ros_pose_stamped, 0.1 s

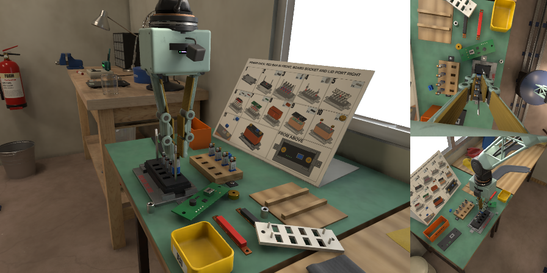R 831 -223 101, 0 0 -100, -100 0 0, 15. Camera 620 -736 325, 46 82 -34, 88 -48 2
pose: {position: {x: 0.8314, y: -0.2231, z: 0.1010}, orientation: {x: 0.707, y: -0.708, z: 0.000, w: 0.001}}
gripper: {position: 0.0152}

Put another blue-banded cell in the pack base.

pose: {position: {x: 0.8312, y: -0.2246, z: 0.0960}, orientation: {x: 0.706, y: -0.708, z: 0.000, w: 0.000}}
gripper: {position: 0.0085}
